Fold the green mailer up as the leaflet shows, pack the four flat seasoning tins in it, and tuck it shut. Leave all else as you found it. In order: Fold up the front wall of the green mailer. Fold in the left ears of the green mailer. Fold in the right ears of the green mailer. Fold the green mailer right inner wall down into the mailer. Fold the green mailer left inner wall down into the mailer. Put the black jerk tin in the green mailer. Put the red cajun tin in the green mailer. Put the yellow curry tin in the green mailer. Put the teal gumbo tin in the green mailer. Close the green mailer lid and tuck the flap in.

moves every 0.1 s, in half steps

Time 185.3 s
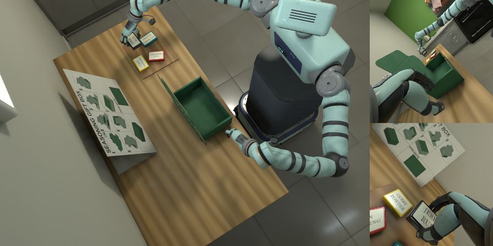C571 R416800455500600500419500442046t513508605i518567605m503567605e492777509 L524793332485598515568521430036t513485604i518437605m503436605e612784304

R578474439
R584492436
R586500433
R588498434498502499500
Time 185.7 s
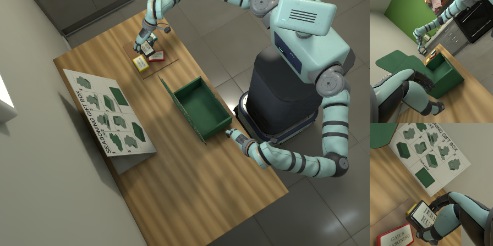C571 R433797441499600500418499443046t513508605i518567605m503567605e493775512 L524793332485598515568521430036t513485604i518437605m503436605e612784304

R588498437
R588500437e492488478
R585500434500502497500
R583498433
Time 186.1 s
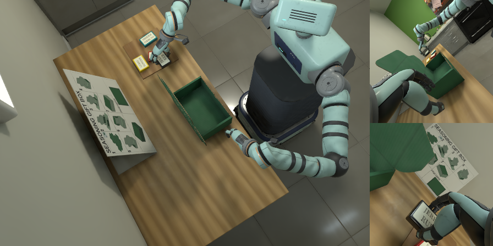C571 R452798426499600500417499444046t513508605i518567605m503567605e492772509 L524793332485598515568521430036t513485604i518437605m503436605e612784304

R583498433
R585498437
R586496436498500499500
R585494434498502499500
